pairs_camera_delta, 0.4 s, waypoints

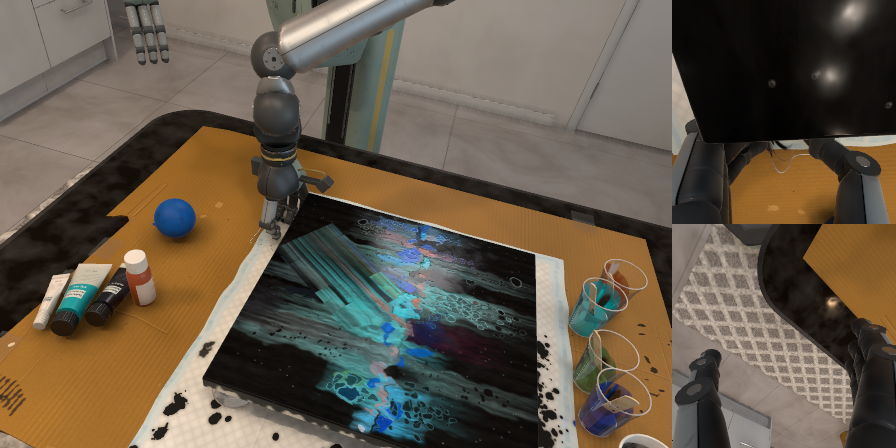R -404 -386 1039, -11 75 66, 47 62 -62, 126, tips 0 -75 145, 23 74 147, 0 74 147, -23 74 147. L -100 1 919, -3 76 65, -42 58 -70, 30, tips 0 24 144, 23 -22 146, 0 -23 146, -23 -24 146. Camera 641, 10 -74 -66

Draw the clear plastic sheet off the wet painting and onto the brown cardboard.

R: position x=+1 y=+0 z=+0 rotation rx=+0.0 ry=-0.1 rz=+0.1 | L: position x=-1 y=-7 z=-3 rotation rx=-0.1 ry=-0.5 rz=+0.0 grip=-26 thumb thumb_x=+0 thumb_y=-9 thumb_z=-2 index index_x=+0 index_y=+6 index_z=-1 middle middle_x=+0 middle_y=+7 middle_z=-1 ring ring_x=+0 ring_y=+6 ring_z=-1
